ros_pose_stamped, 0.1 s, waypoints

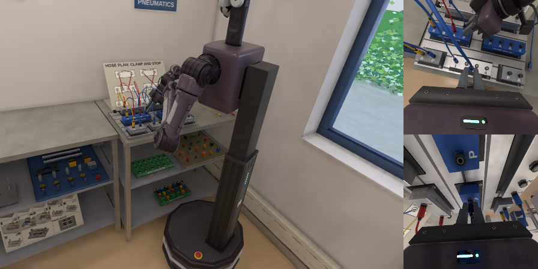R 517 20 922, 22 53 -82, -92 39 0, 13. L 358 31 977, 56 -11 -82, -20 -98 0, 11. Base. Camera -458 1032 1612, 43 -75 -51, -82 -56 14
right_pose: {position: {x: 0.5170, y: 0.0195, z: 0.9220}, orientation: {x: -0.528, y: 0.794, z: 0.168, w: 0.251}}
right_gripper: {position: 0.0126}
left_pose: {position: {x: 0.3581, y: 0.0310, z: 0.9766}, orientation: {x: 0.949, y: -0.098, z: 0.300, w: 0.029}}
left_gripper: {position: 0.0111}
base: {forward: 0.0000, left: 0.0000, turn_left: 0.000}

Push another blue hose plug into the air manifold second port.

right_pose: {position: {x: 0.5177, y: 0.0192, z: 0.9061}, orientation: {x: -0.528, y: 0.795, z: 0.166, w: 0.249}}
right_gripper: {position: 0.0004}
left_pose: {position: {x: 0.3593, y: 0.0315, z: 0.9761}, orientation: {x: 0.949, y: -0.098, z: 0.299, w: 0.029}}
left_gripper: {position: 0.0000}
base: {forward: -0.0002, left: 0.0003, turn_left: 0.001}
